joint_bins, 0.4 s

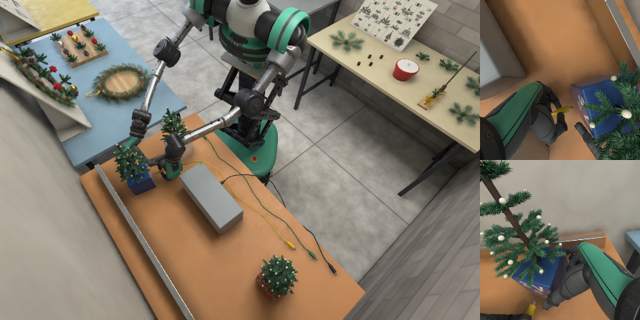R joints 62 13 -63 48 -145 23 -96, 740 -25 837, 31 70 -65, 91 -41 0, 72, tips 15 -12 123, 15 106 123, 6 44 74, -10 40 66, -22 39 60. L joints 60 0 -28 41 29 -75 103, 674 40 811, 13 -75 -65, -22 -66 72, 2, tips 17 -34 106, 19 -56 108, 7 -46 62, -10 -43 56, -22 -42 51. Torso joints 258. Base. Camera 890 621 1776, -42 -31 -85, -62 78 2

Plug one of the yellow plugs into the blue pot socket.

128 128 128 127 128 128 128 123 129 160 131 128 97 131 128 128 124 128 128 125 129 129 125 131 126 128 122 128 130 126 1 128 128 128 128 128 128 128 128 128 128 128 128 128 128 128 128 128 128 128
